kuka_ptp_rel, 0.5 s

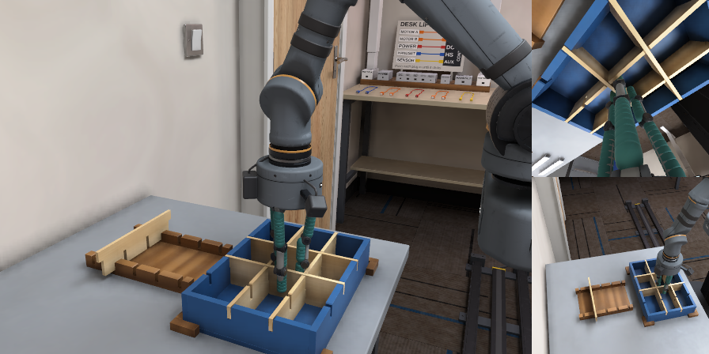R joints -69 65 36 123 -6 24 -2, 427 172 44, 0 0 -100, 0 -100 0, 26. Torso joints 714. Base. Camera 172 799 447, 40 -86 -32, -90 -43 0

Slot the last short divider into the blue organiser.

PTP_REL {A1 2.82, A2 -3.42, A3 -8.70, A4 -2.32, A5 -3.56, A6 12.65, A7 -0.25}
